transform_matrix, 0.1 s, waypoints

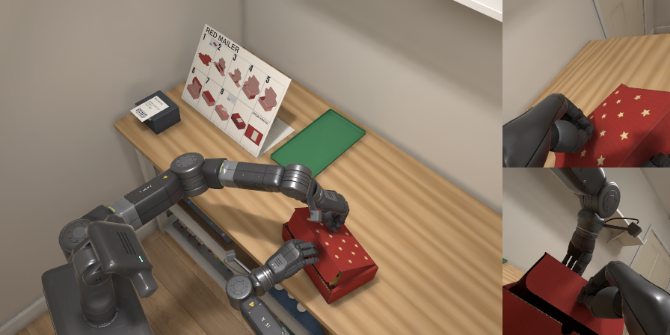R 569 5 926, 84 7 -54, 54 3 84, 0, tips 13 53 121, 21 47 124, 3 51 124, -12 51 122, -28 53 109. L 665 26 929, -3 -14 -99, -96 27 0, 0, tips 14 -48 122, 20 -54 126, 4 -50 125, -13 -51 122, -28 -53 109. Base. Camera 148 -468 2045, 30 55 -78, 88 -48 -1
right matrix: -0.072 0.542 0.837 0.569 0.997 0.032 0.065 0.005 0.008 0.840 -0.543 0.926; gripper: 0.000; thumb: 0.013 0.053 0.121; index: 0.021 0.047 0.124; middle: 0.003 0.051 0.124; ring: -0.012 0.051 0.122; little: -0.028 0.053 0.109
left matrix: -0.264 -0.964 -0.034 0.665 -0.954 0.266 -0.136 0.026 0.140 -0.003 -0.990 0.929; gripper: 0.000; thumb: 0.014 -0.048 0.122; index: 0.020 -0.054 0.126; middle: 0.004 -0.050 0.125; ring: -0.013 -0.051 0.122; little: -0.028 -0.053 0.109
base: 0.000 0.000 0.000

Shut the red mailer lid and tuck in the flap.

right matrix: -0.071 0.544 0.836 0.573 0.997 0.031 0.064 0.005 0.009 0.839 -0.545 0.925; thumb: 0.019 0.074 0.108; index: 0.019 0.034 0.118; middle: 0.005 0.044 0.122; ring: -0.012 0.052 0.122; little: -0.028 0.052 0.109
left matrix: -0.276 -0.960 -0.037 0.664 -0.950 0.279 -0.138 0.027 0.143 -0.002 -0.990 0.927; gripper: 0.001; thumb: 0.017 -0.062 0.115; index: 0.019 -0.038 0.120; middle: 0.005 -0.044 0.122; ring: -0.013 -0.047 0.122; little: -0.028 -0.050 0.109
base: 0.000 -0.001 -0.001
